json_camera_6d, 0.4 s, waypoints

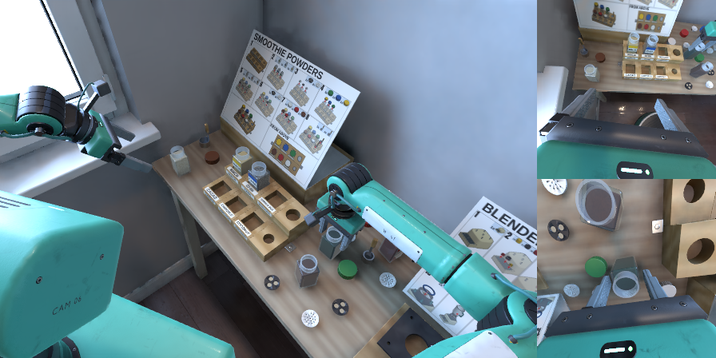R 167 147 877, -2 66 75, -67 -56 48, 60. L -304 -64 791, 51 28 81, 53 64 -55, 110. Base. Camera 1624, 2 -66 -75
{"right": {"position": [0.167, 0.147, 0.877], "rotation": [-0.739, 0.495, -0.457, -0.673, -0.562, 0.481], "gripper": 0.060}, "left": {"position": [-0.304, -0.064, 0.791], "rotation": [0.677, -0.715, -0.177, 0.533, 0.641, -0.552], "gripper": 0.110}, "base": [0.000, 0.000, 0.000]}

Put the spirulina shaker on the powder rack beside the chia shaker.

{"right": {"position": [0.166, 0.157, 0.888], "rotation": [-0.739, 0.497, -0.455, -0.674, -0.563, 0.479], "gripper": 0.060}, "left": {"position": [-0.305, -0.064, 0.791], "rotation": [0.672, -0.720, -0.175, 0.540, 0.638, -0.549], "gripper": 0.110}, "base": [0.000, 0.000, 0.001]}
